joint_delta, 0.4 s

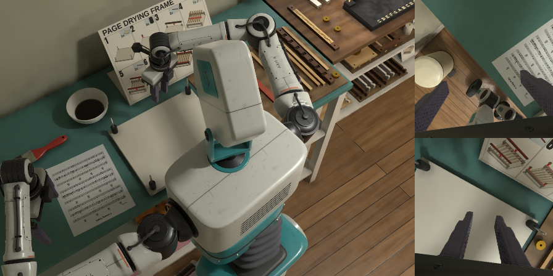R joints 104 27 -105 85 -82 77 44, 544 -121 139, 13 3 -99, 23 -97 0, 40. L joints 94 83 -74 115 99 -108 84, 353 405 213, 0 0 -100, 77 -64 0, 128. Torso joints 342. Base. Camera -356 416 1438, 42 -35 -84, -66 -75 -2

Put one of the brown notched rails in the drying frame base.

R523661481598497521477497 L500500500501499499501500 B500500500
